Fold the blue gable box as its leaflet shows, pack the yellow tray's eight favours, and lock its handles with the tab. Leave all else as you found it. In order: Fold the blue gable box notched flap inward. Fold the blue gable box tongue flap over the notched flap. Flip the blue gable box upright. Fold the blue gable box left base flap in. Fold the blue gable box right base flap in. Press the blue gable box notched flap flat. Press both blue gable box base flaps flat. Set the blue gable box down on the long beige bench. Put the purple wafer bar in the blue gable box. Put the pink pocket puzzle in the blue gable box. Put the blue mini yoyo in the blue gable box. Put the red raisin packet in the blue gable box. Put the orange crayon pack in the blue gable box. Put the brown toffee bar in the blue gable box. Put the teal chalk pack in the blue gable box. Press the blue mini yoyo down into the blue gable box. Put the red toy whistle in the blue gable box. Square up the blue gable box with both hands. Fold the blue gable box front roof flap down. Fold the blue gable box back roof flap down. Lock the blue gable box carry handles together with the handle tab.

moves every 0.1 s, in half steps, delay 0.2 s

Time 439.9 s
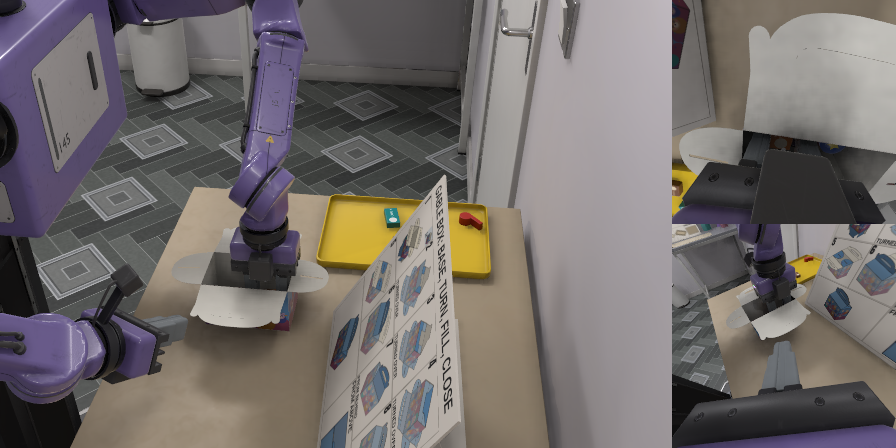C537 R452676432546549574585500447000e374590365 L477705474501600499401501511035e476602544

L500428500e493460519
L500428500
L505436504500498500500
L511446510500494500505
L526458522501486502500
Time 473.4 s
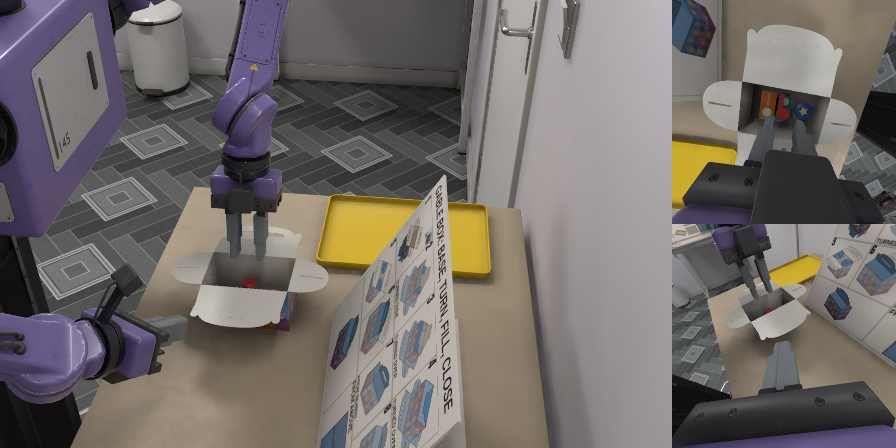C537 R452676432546549574585500447000e374590365 L469684479498598480401501512028e473589564

hold
L500502500
Re504500495 Le504502500
R500502500e507500493 Le505496497
Re511498488 Le507490493
Re513496487 Le508484490
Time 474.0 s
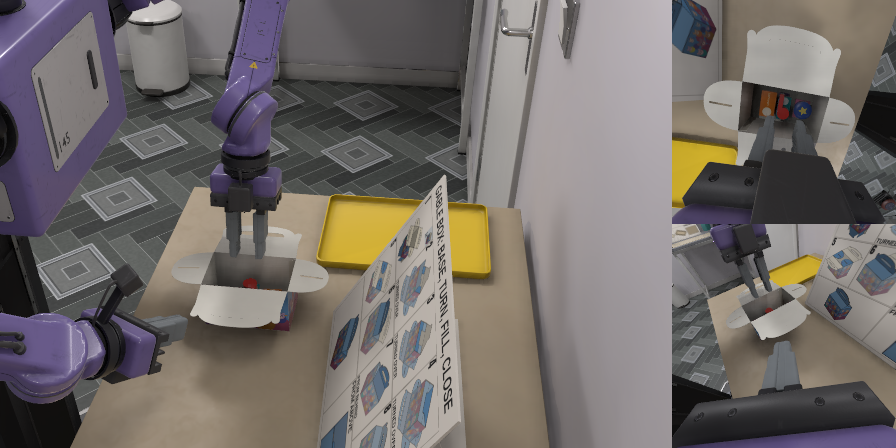C537 R452676432546549574585500447000e374590365 L469684479498598480401500512028e473589564

Re515494486 Le509480487
Re516494485 Le510478486
Re518492487 Le509478485
R500500500e516492488 Le509478487
Re514492491 L501500502e507480489
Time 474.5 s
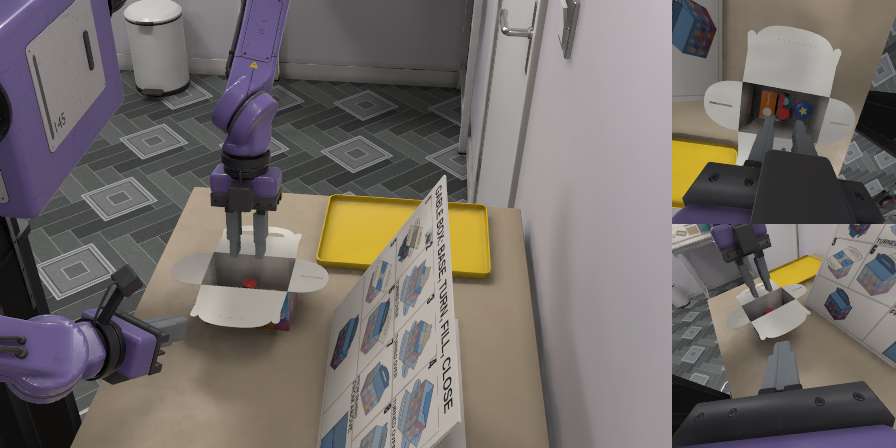C537 R452676432546549574585500447000e377589362 L469684479498598480401500512028e475585561

Re510492494 Le505482490
R500498500e508494495 L500498500e505486492
hold
hold
hold
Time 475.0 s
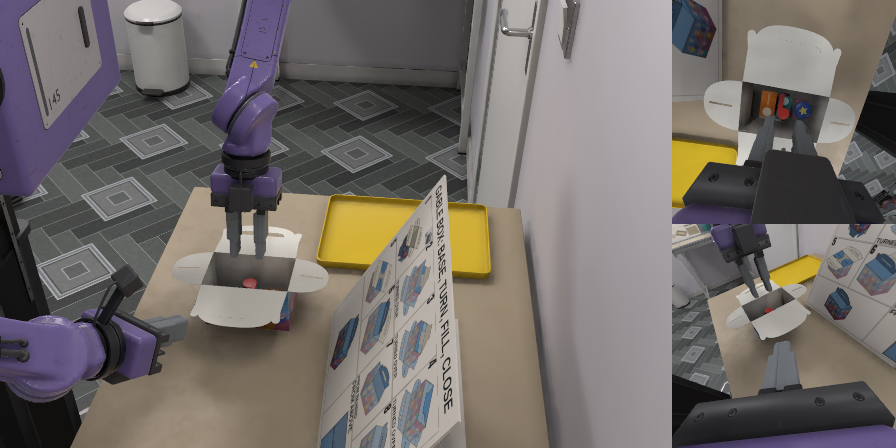C537 R452676432546549574585500447000e380588361 L469684479498598480401500512028e476582559

hold
R495500510498498501500 L510498508497500499497
R489502521496494500500 L521498515493500500490
R481506538492488503500 L540498527485500502500
R475508551489482505500 L555498534476500503493
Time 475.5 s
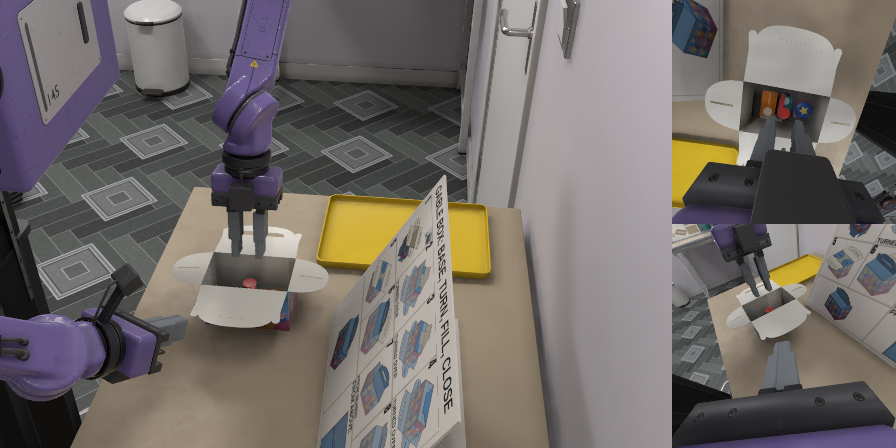C537 R451676434545550574586499449000e380588360 L471684480498598478401501512018e476582561

R471512559483478506500 L566496541467500504500
R470514561481474507500 L573496544463500505490
R471512559481474507500 L569496542461500506500e465562614
R473510555483474506500e541520498 L564496538463500505500
R475512554484474505500 L561498533464500504500
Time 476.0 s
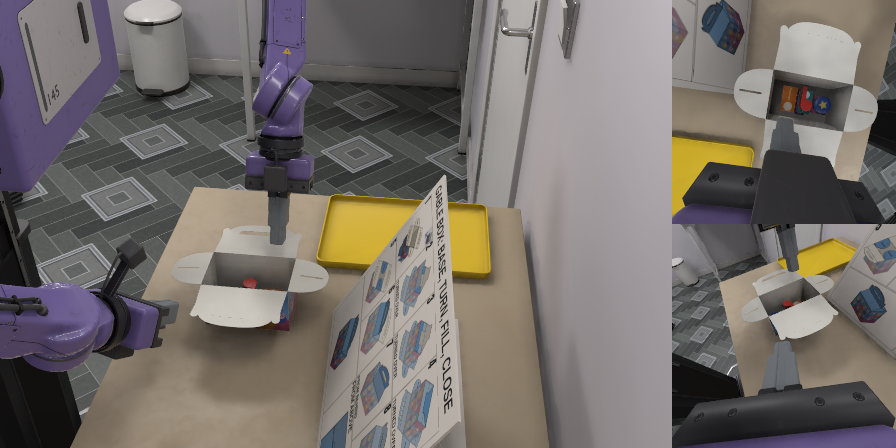C537 R445679446530561574593498463000e386589360 L484683488495590457401500512000e473589581

R476518555483474506500 L562502532466500502500
R479530553478474507500 L559510527471500502500
R485540555475476506500e476646518 L554518518475500502500
R493548556477480505500 L541526505479500501500
R497554559483484503500e512630535 L528534487484498501500
